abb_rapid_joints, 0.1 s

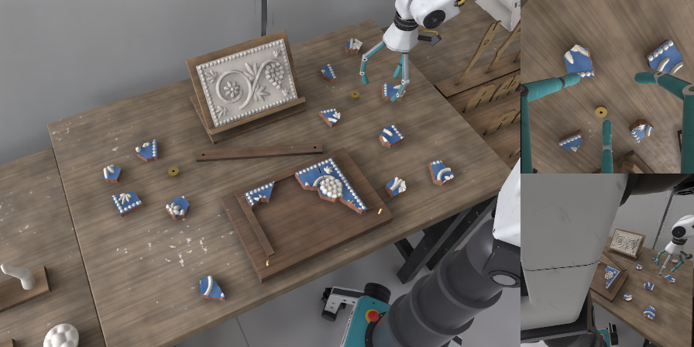R joints 74 97 -115 124 66 -56 -35, 292 -509 91, 0 1 -100, 35 94 1, 91, tips 0 -52 200, 45 26 200, -45 26 200. Torso joints 534. Base. Camera 264 446 997, 21 -50 -84, -92 -39 0
MoveAbsJ [74.2,96.8,-115.2,124.0,65.7,-55.8,-35.4], vmax, fine, tool0;
g_MoveTo 90.7;
Set_thumb [0.0,-51.6,200.2];
Set_index [45.0,25.8,199.7];
Set_middle [-45.0,25.7,199.7];
Set_torso [533.8];
Set_base [0.0,0.0,0.0];

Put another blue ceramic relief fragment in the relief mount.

MoveAbsJ [73.0,98.0,-115.4,118.7,68.9,-52.8,-32.1], vmax, fine, tool0;
g_MoveTo 91.3;
Set_thumb [0.0,-51.0,200.2];
Set_index [44.6,26.2,199.8];
Set_middle [-45.4,25.8,199.7];
Set_base [0.0,-0.3,0.0];
